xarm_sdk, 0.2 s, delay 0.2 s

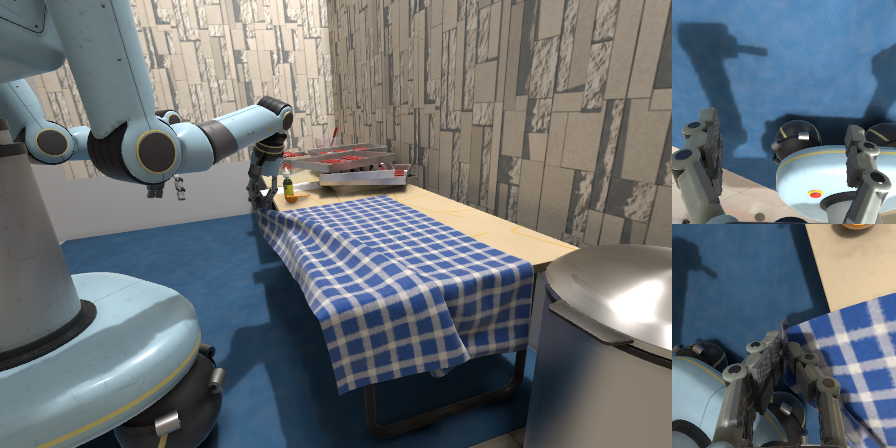R 467 -126 368, 6 39 -92, 44 -84 -33, 3. L 465 241 359, -24 0 -97, 0 -100 0, 104. Camera -158 -704 582, 82 47 -32, 48 -88 -7
right.set_servo_cartesian([467.0, -126.5, 367.7, -160.3, -12.9, 23.2])
right.set_gripper_position(28)
left.set_servo_cartesian([465.2, 241.3, 359.4, 179.9, 13.8, 0.0])
left.set_gripper_position(850)

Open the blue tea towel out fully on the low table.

right.set_servo_cartesian([465.3, -125.6, 360.5, -160.4, -12.4, 23.3])
right.set_gripper_position(49)
left.set_servo_cartesian([465.1, 241.2, 359.4, 179.9, 13.9, 0.0])
